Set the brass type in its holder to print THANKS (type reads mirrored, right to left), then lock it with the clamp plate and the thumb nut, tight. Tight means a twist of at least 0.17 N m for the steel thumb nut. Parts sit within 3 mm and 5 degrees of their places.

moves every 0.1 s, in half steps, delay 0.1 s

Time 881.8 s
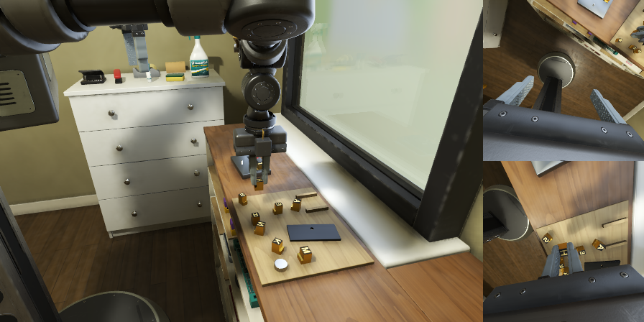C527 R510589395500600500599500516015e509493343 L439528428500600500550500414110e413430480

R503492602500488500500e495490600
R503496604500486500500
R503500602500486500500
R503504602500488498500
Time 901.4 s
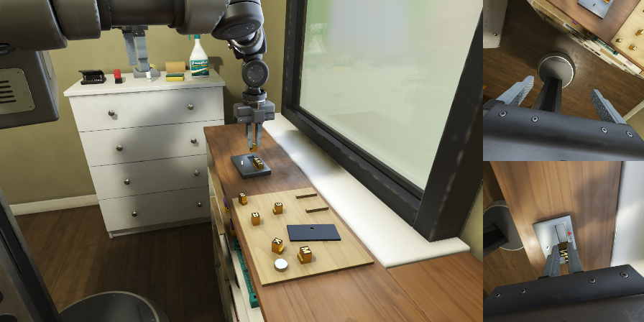C527 R509591450500600500595500531015e497497396 L439528428500600500550500414110e413430480

R498510500
hold
R500500500
hold
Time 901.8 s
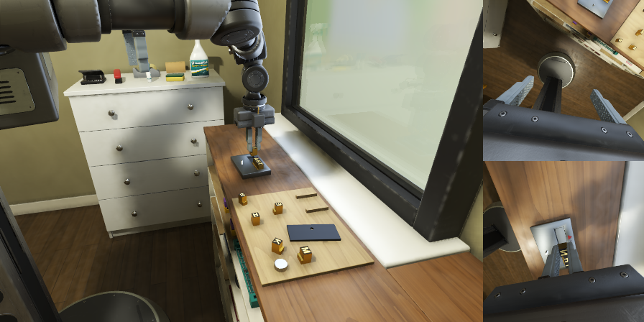C527 R509593451500600500595500531015e497499396 L439528428500600500550500414110e414430480

hold
hold
R500502498
R498504498
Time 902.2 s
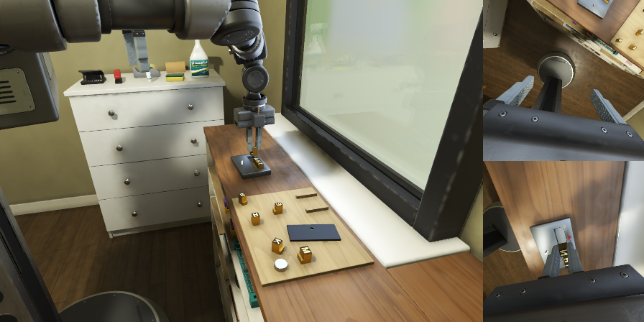C527 R509593451500600500595500531015e497499396 L439528428500600500550500414110e413430480

R498508498
R500510498
R500512498
R500512500
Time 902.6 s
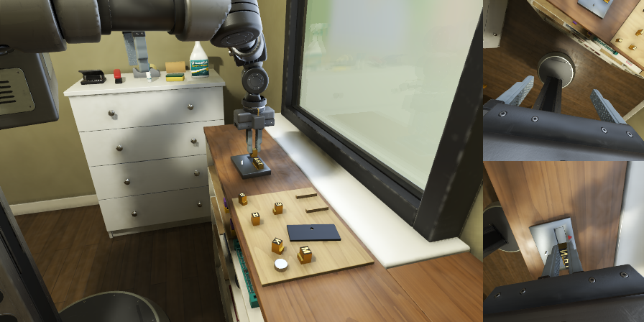C527 R509595450500600500595500531015e497500396 L439528428500600500550500414110e413430480

R498512500
R498510498
R500508498
R500506498
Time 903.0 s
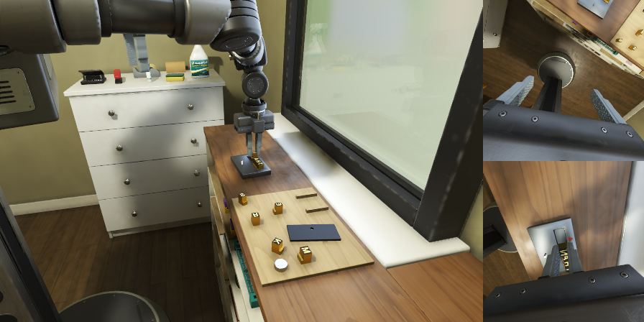C527 R509598450500600500595500531015e497502396 L439528428500600500550500414110e413430480

R500508500
R500508498
R500510496
R500510498
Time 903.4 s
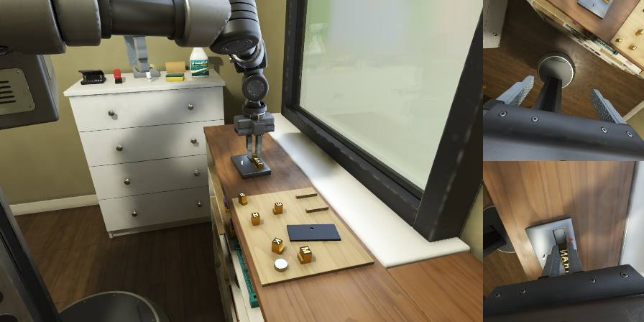C527 R509599450500600500595500531015e496503396 L439528428500600500550500414110e413430480

R500508500
R500504500
hold
hold
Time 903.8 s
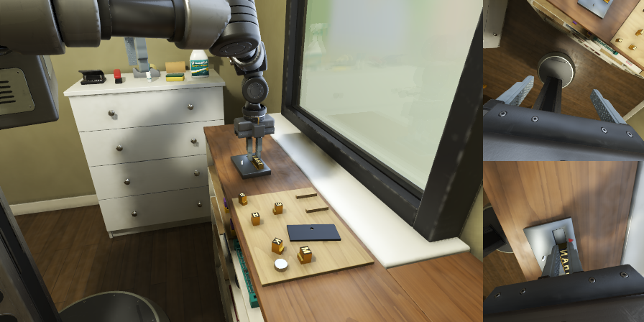C527 R509601450500600500595500531015e496504396 L439528428500600500550500414110e413430480

R500502500500500500514
R500502500500500500509
hold
hold
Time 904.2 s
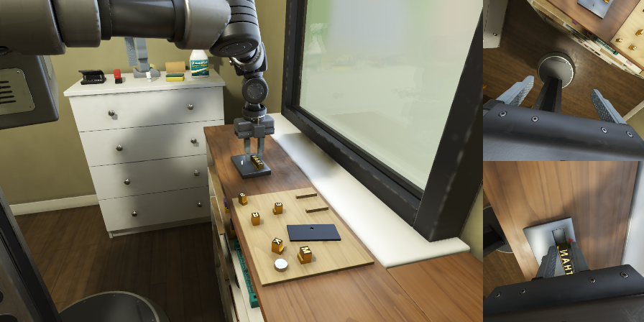C527 R509601450500600500595500531025e496504396 L439528428500600500550500414110e414430480

R500496500
R498482500
R498464496
R501442484
